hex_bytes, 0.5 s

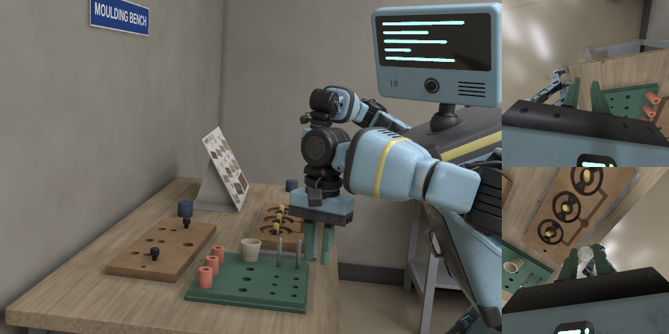R 220 306 1629, -5 100 8, 71 -2 70, 28. L 145 348 939, 0 100 0, -87 0 50, 21. Base. Camera 519, 1 19 98, 100 -6 0

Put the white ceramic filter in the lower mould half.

90582DC6681B81C878FD8800800800800800800CDF800800800
